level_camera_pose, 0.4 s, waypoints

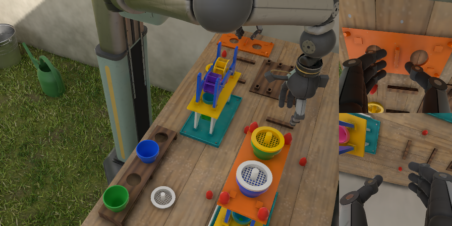R 333 680 649, 0 100 0, 10 0 99, 49, tips 0 -34 145, 23 33 147, 0 33 147, -23 33 147. L 349 887 1342, -5 100 2, 91 5 -42, 35, tips 0 27 145, 23 -25 147, 0 -25 147, -23 -25 147. Base. Camera 943, -1 72 69, 100 1 0
R583670412500600500510500599049t500500500i500500500m500500500r500500500 L587722586495600502591505458035t500500500i500500500m500500500r500500500 B500500500

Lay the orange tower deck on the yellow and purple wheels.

R583670412500600500510500599050 L587728585495600502590505458023t500492498i500507499m500506499r500506499
